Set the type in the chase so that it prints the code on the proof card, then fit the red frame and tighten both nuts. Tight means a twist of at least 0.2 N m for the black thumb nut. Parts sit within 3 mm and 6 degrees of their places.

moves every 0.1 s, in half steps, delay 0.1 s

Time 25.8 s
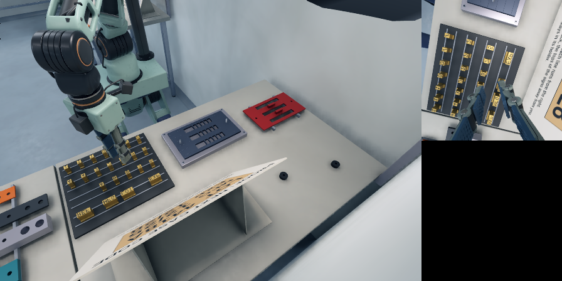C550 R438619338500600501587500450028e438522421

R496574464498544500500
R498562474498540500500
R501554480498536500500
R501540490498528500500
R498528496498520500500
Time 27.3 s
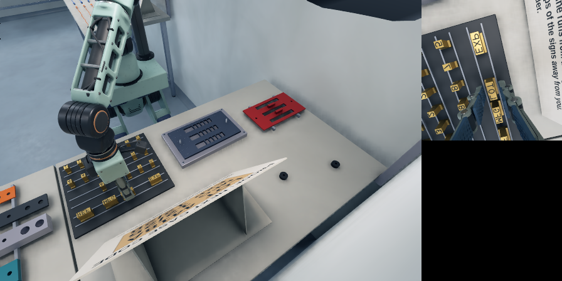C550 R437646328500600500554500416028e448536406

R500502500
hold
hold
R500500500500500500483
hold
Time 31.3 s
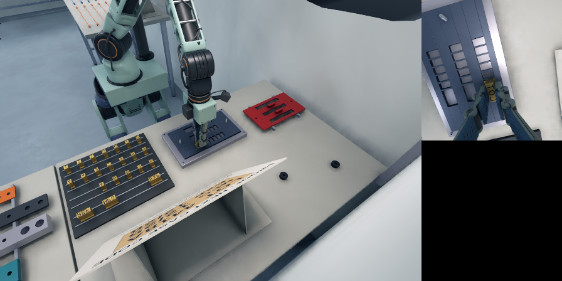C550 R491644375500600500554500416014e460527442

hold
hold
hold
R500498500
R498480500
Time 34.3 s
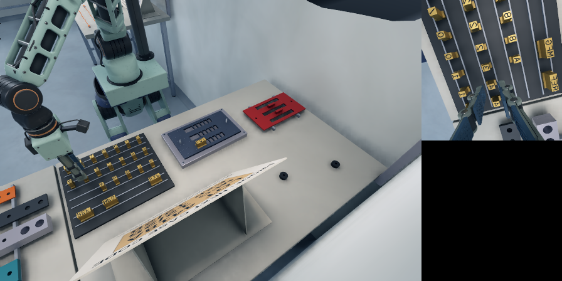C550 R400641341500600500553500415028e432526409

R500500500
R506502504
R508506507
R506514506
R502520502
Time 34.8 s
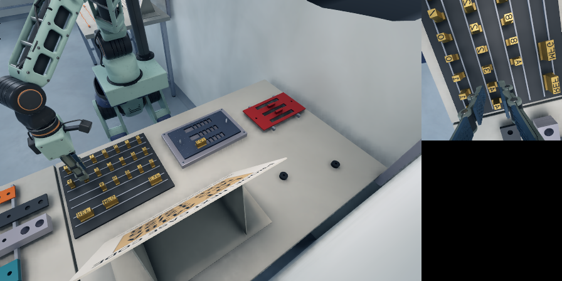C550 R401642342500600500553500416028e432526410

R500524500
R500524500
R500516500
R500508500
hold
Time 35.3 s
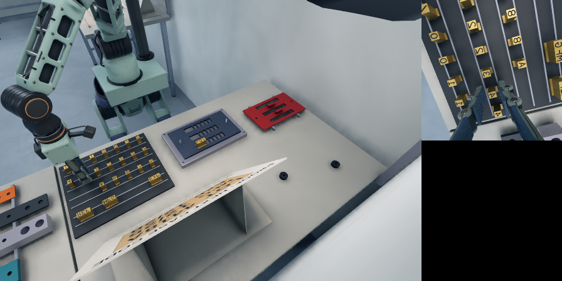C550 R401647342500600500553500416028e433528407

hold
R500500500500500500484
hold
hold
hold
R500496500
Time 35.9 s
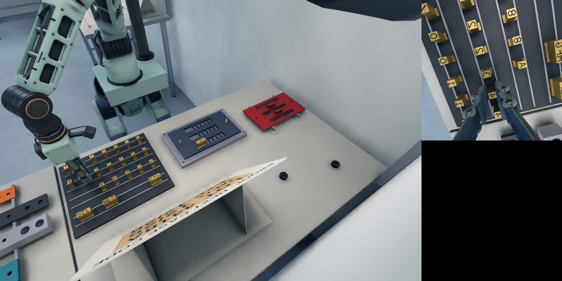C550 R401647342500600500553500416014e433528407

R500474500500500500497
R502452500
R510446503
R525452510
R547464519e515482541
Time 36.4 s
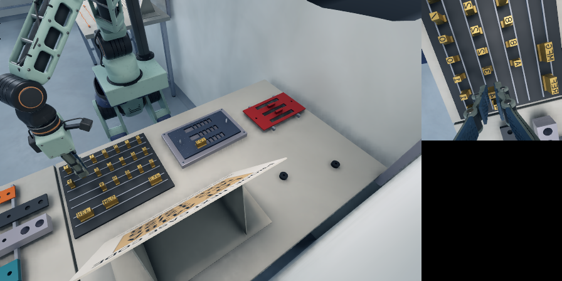C550 R402639342500600500553500415014e432524412

R570474526e521482547
R588488533e521484549
R597496538e521486551
R599500540e521488547
R601500540e519490543
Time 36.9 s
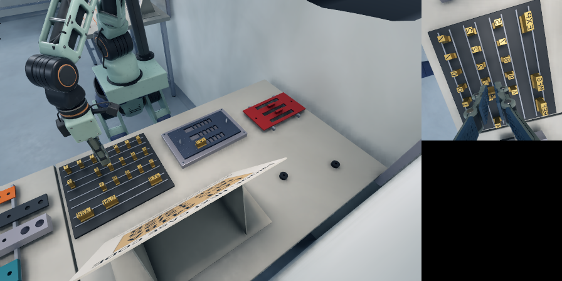C550 R421633350500600500553500415014e437520425

R601500540e519494541
R599500540e518496537
R601500540e520498535
R601500540e522500533
R599500540
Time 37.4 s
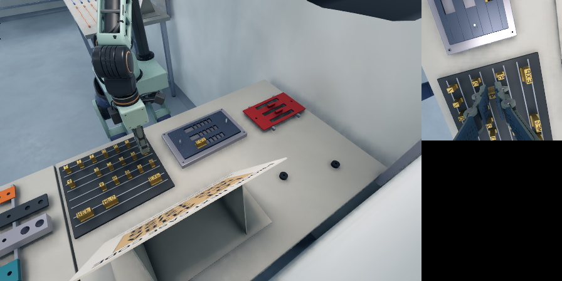C550 R449633360499600500553500415014e443518436

R601500540
R603500540500500498500
R601500538
R599500538
R590500536
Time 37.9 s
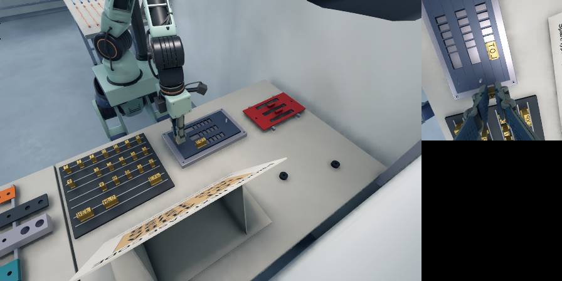C550 R476633371500600500553500415014e450520443

R578502533
R564504524
R545508517
R529512512
R514508505
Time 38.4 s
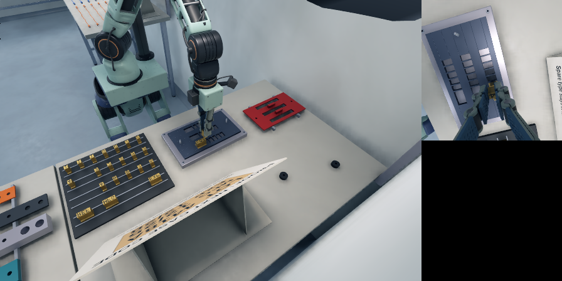C550 R496634378499600500553500415014e457524446

hold
hold
hold
R500510500e508506503
R500522502
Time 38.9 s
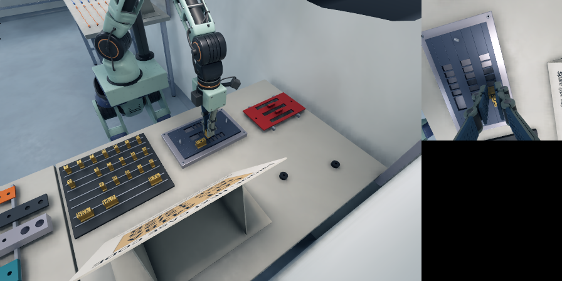C550 R497635379500600500553500415014e458525446

R500528502
R500526500
R500522500
R500518500
R500512500
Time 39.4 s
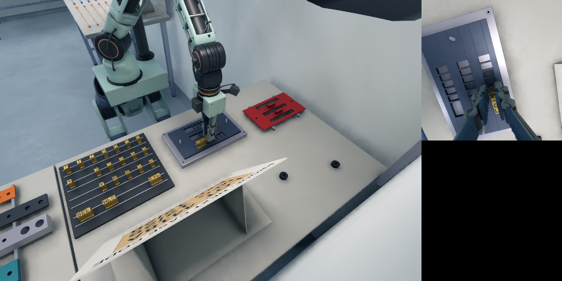C550 R497641379500600500553500415014e462527446

R500510500
R500506500
R500504500500500500514
hold
hold
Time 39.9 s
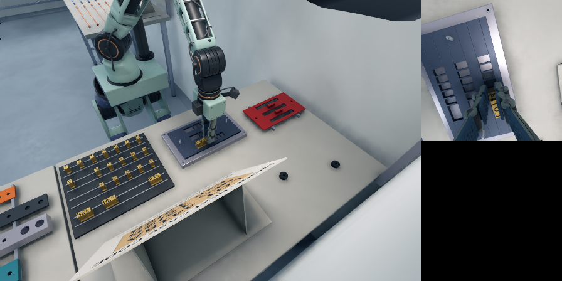C550 R498644379500600500553500416014e463528445

hold
R500496500
R498480500
R494462498
R479462491
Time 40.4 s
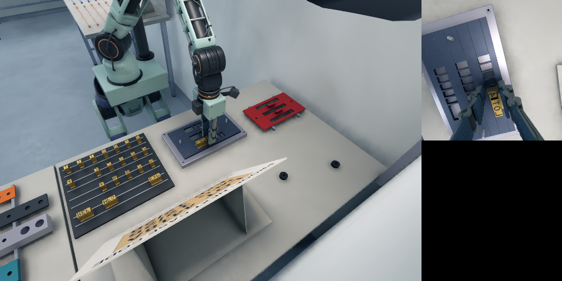C550 R497643379500600500553500415028e462527446

R459474483
R430488470
R412496463
R399500458
R397500458
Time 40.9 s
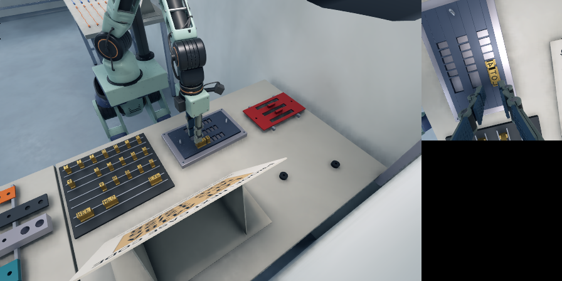C550 R483637374500600500553500415028e454522443

R395500456
R397500456e478494473
R397502456
R397502456
R395502456
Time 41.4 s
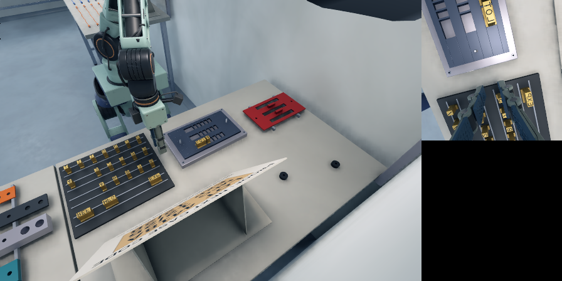C550 R458637363501600500554500416028e446519435

R397500458
R395500456
R397502456
R395502456
R395500456
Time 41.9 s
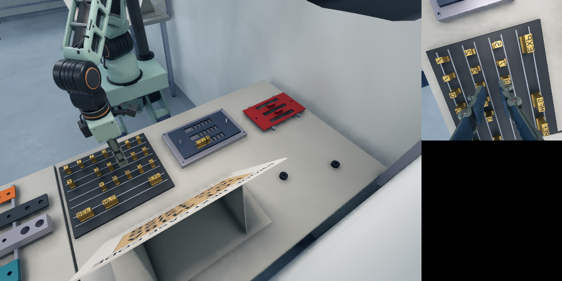C550 R426637351501600500553500416028e439520424

R397502458e481520447
R405504460
R416504465
R430506472
R453514481
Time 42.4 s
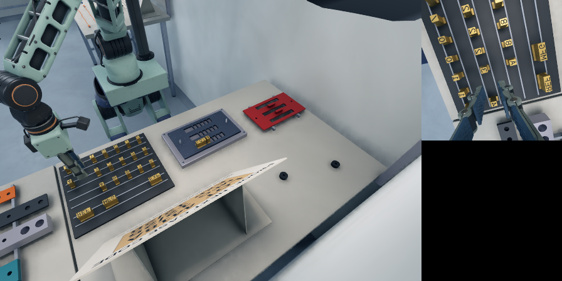C550 R400638340501600500553500416028e432526410

R473518488
R490512495
hold
hold
R500500500
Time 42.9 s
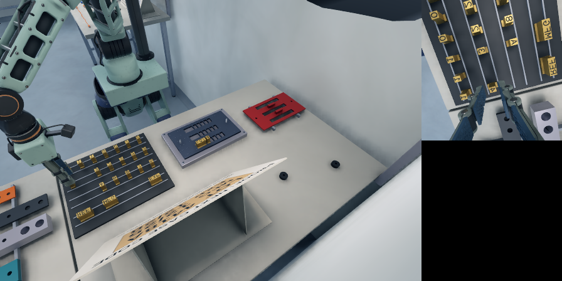C550 R393641337501600500553500415028e429528404

R500502500
R500514500
R500524498
R498526498
R498522500
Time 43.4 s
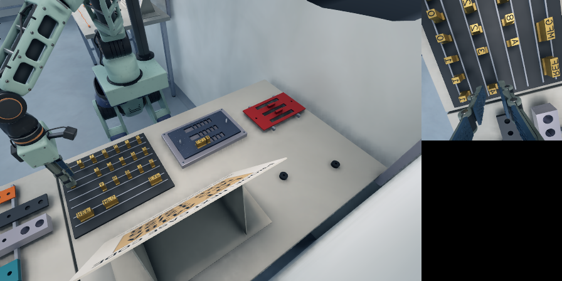C550 R393643337500600500554500416028e429529403

R500516502
R502508500
hold
hold
R500500500500498500484
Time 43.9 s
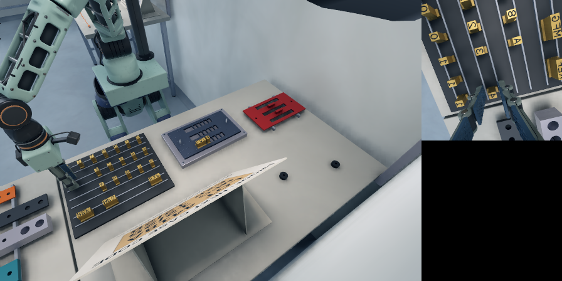C550 R393647337500600500553500415028e430531402

hold
hold
hold
R498496500500500500497
R498474500
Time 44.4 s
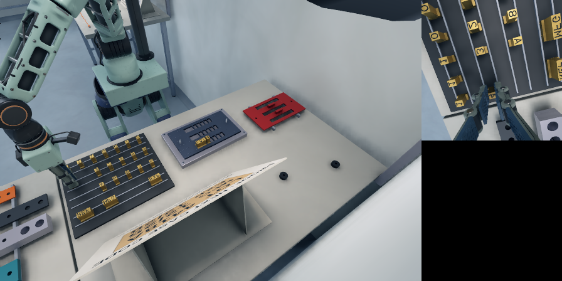C550 R393647337500600500554500416014e429531402

R502452500
R512446505
R525452510
R549464521
R572476530
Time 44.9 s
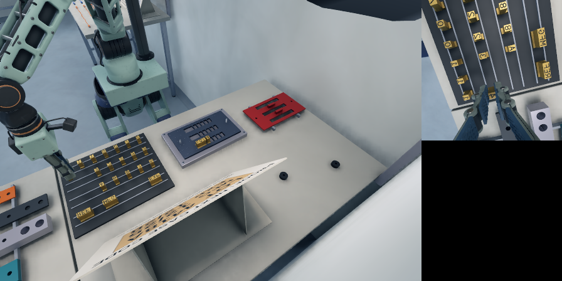C550 R396635338500600499554499416014e430526408

R590486536e533480554
R597496540
R601500542
R601500542
R601500542
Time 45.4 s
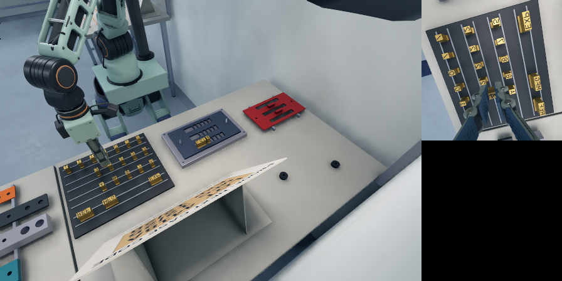C550 R422633349500600500554500416014e437520422

R601500542
R601500544
R601500542
R601500542
R601500542
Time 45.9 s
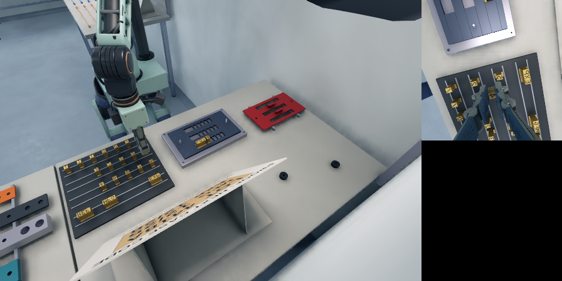C550 R449633360500600500554500416014e442518434

R601500544e528506532
R601500544
R601500542
R601500542
R599500540
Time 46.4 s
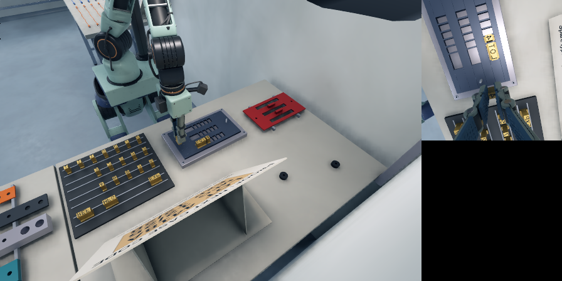C550 R477633371500600500554500416014e449520442

R593500540
R578502533
R564504526
R547510521
R529512512
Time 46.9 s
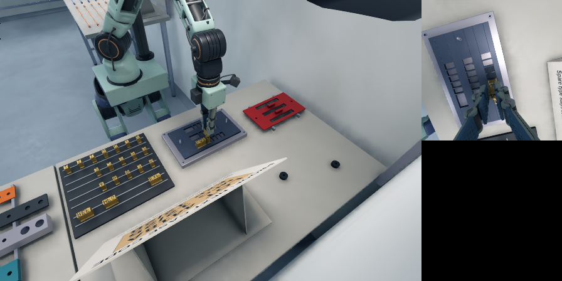C550 R498634380499600500554500416014e458524447

R512508505
R504502502
hold
hold
R500510500
R502520502
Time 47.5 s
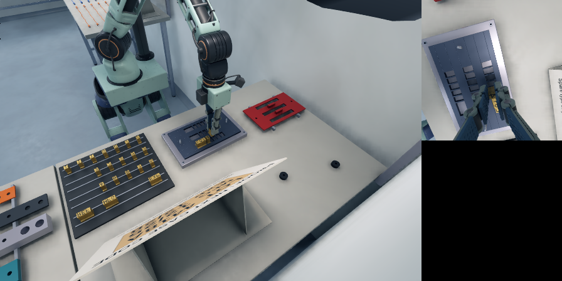C550 R501635381500600500554500416014e459525447

R502526502
R500526500
R498524500
R498518500
R500512500
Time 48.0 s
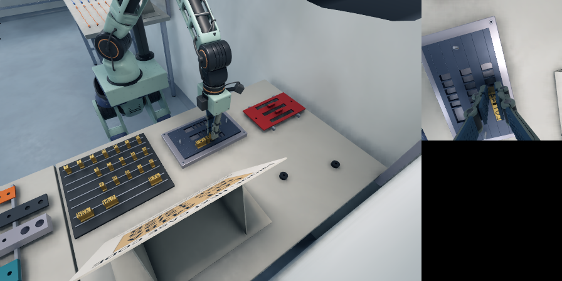C550 R501642381500600500554500416014e462527446

R502510500
R500508500
R500504500500500500514
hold
hold
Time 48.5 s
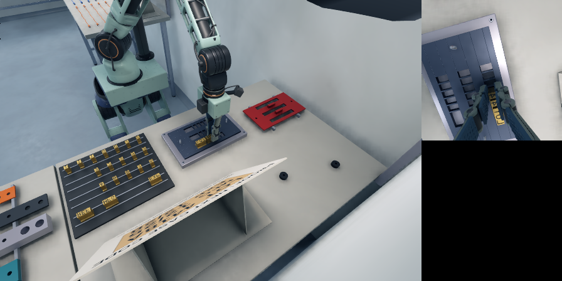C550 R501644381500600500554500416014e463528446

hold
R500496500
R498480500e495494510
R494462498
R478464495
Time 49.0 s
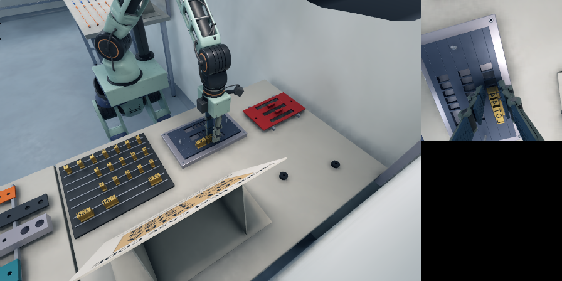C550 R501642381500600500554500416028e463528446

R453474489
R425486483
R404494478
R392500477
R388502477
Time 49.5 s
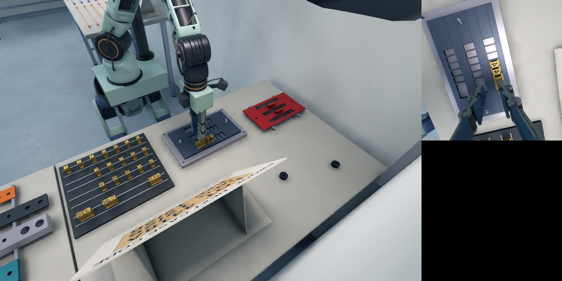C550 R486636378500600500554500416028e453521446

R388502475
R388502475
R388500475
R390500477e469490486
R390502475
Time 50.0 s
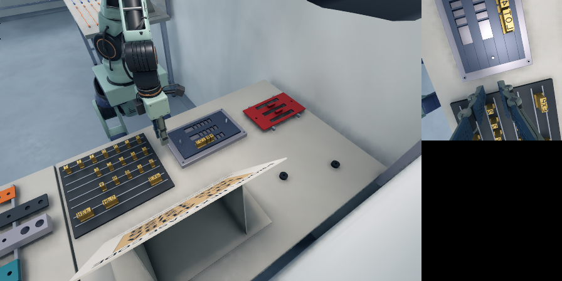C550 R455637372501600500554500416028e440515441

R390502475
R388502477
R390500477
R390500475
R394502475
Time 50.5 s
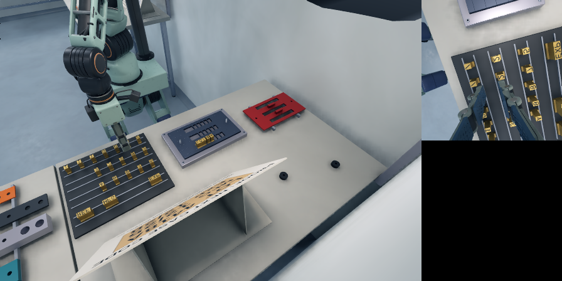C550 R425637366501600500554500416028e432514435

R409506480
R427508485
R451514489
R472518494
R488512497
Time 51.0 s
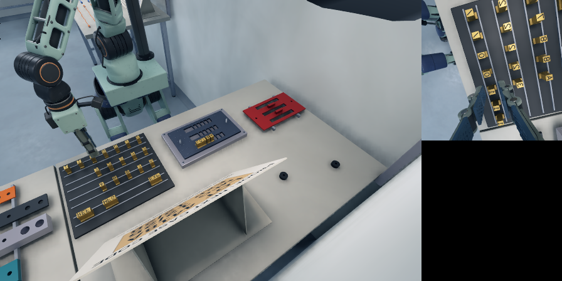C550 R403639361501600500554500416028e428516426

hold
R500500500
hold
R500502500
R500514500
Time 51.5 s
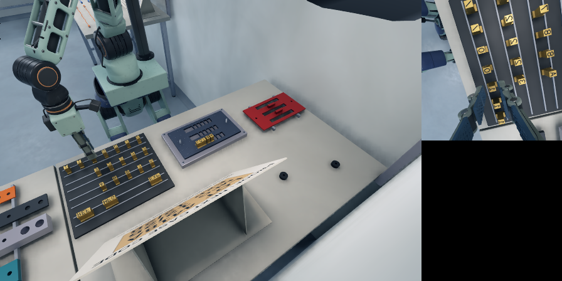C550 R401641360500600500554500416028e429517424

R500526502
R502528502
R500522500
R500514500
R500508500
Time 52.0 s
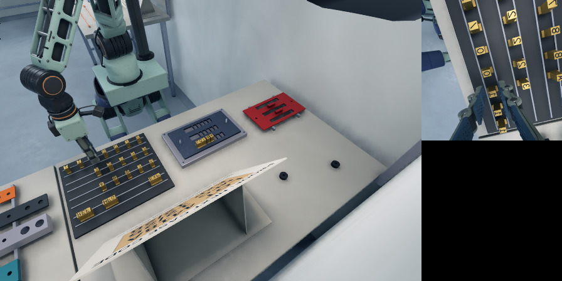C550 R401646361500600500554500416028e430519421

hold
hold
R500500500500500500484
hold
hold
hold
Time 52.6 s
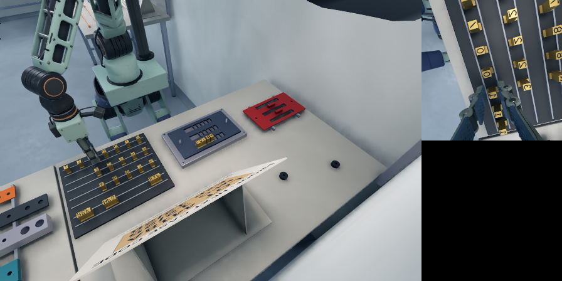C550 R401647361500600500554500416025e430519420

R500496500500500500496
R500476500
R502452500
R512444503e497482542
R526450506
